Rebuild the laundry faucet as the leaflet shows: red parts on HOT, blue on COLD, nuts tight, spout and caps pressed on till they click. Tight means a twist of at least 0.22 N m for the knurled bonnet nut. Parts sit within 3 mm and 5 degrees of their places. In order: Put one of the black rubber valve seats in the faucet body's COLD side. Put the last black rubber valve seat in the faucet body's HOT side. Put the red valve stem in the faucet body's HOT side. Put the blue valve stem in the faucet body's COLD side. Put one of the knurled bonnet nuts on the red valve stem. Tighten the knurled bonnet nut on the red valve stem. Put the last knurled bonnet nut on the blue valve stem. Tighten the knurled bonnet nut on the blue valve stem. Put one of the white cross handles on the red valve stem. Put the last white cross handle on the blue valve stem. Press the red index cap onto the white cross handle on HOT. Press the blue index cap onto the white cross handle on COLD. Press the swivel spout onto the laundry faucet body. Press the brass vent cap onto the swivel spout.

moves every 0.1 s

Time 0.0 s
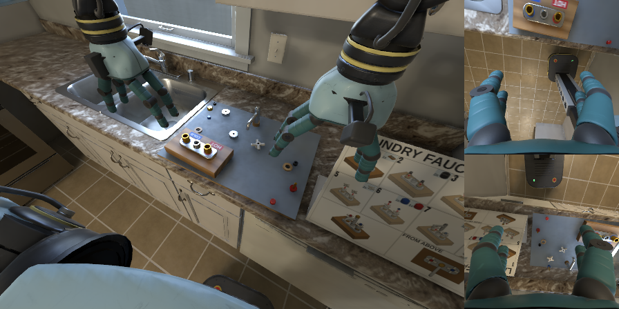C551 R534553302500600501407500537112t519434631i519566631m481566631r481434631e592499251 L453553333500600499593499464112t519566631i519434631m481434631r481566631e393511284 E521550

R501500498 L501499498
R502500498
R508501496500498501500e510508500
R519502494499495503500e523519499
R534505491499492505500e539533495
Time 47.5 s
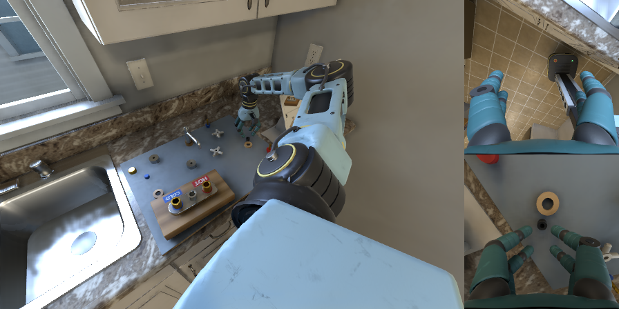C547 R515627411500600500403500475027t519479631i519522631m481521631r481479631e553544349 L397554197501600500545499589112t519566631i519434631m481434631r481566631e439512132 E437547

hold
hold
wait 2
Re503506500
hold
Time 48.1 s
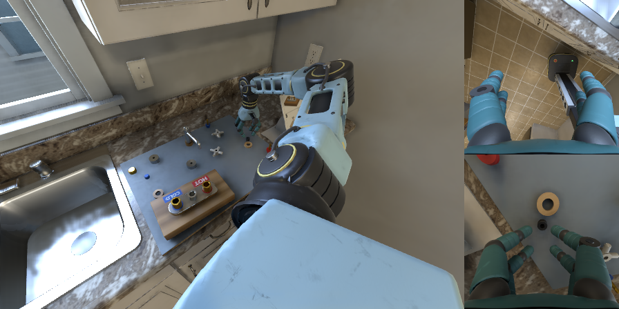C547 R515627410500600500403500475027t519479631i519522631m481521631r481479631e554544349 L397554197501600500545499589112t519566631i519434631m481434631r481566631e439512132 E437547

Re504509499
hold
Re503509499 Le500500501
hold
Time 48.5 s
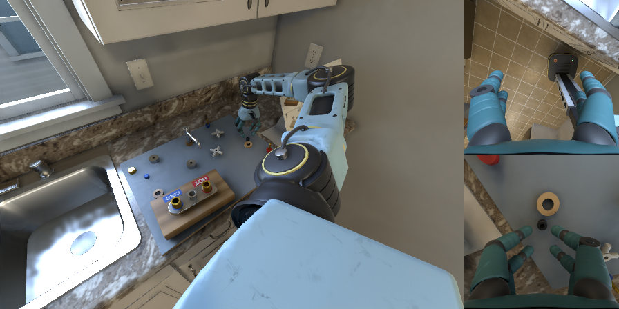C547 R515627410500600500403500475027t519479631i519522631m481521631r481479631e555546348 L397553197501600500545499589112t519566631i519434631m481434631r481566631e439512133 E437547

hold
hold
hold
hold
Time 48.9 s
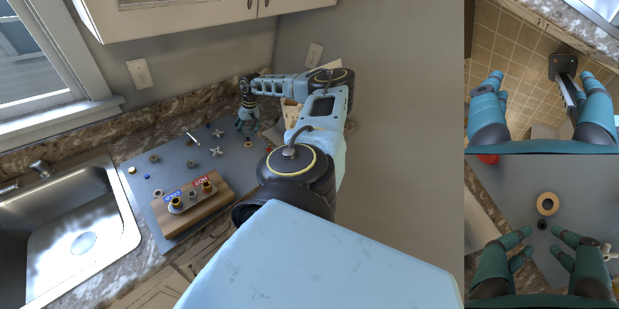C547 R515627410500600500403500475027t519479631i519522631m481521631r481479631e555547348 L397553197501600500545499589112t519566631i519434631m481434631r481566631e439512133 E437547

hold
R500504499
R500508498
R500512498500500501500
R500511498
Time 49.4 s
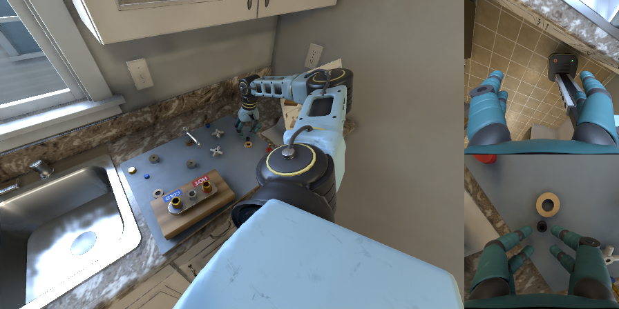C547 R515629410500600500403500475027t519479631i519522631m481521631r481479631e555547349 L397553197501600500545499589112t519566631i519434631m481434631r481566631e439512133 E437547

R500508499
hold
hold
Rt500505500i500495500m500494500r500505500
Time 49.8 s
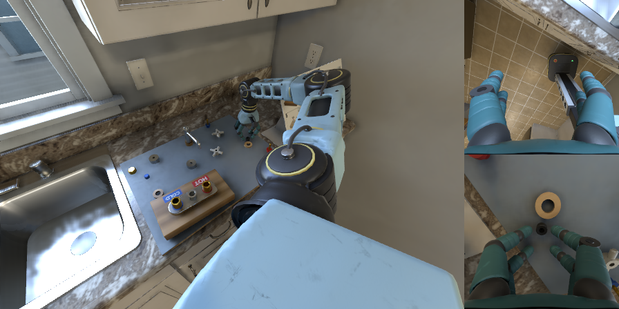C547 R514631410499600500403499475027t519479631i519522631m481521631r481479631e554548349 L397553197501600500545499589112t519566631i519434631m481434631r481566631e439512133 E437547

Rt500511500i500489500m500489500r500511500
Rt500502501i500498500m500498500r500501500
Rt500503499i500493498m500493498r500507498
Rt500506497i500488495m500489495r500511495
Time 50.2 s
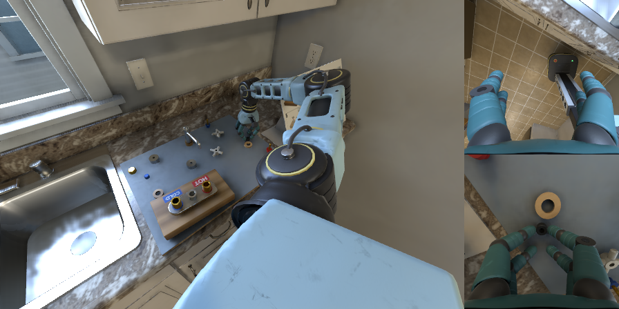C547 R514631410499600500403499475016t519484631i519516631m481515631r481485631e554548349 L397553197501600500545499589112t519566631i519434631m481434631r481566631e439512133 E437547

Rt500510496i500484494m500485494r500515494
Ri500486495r500511496
Ri500487495m500494498r500506498
hold
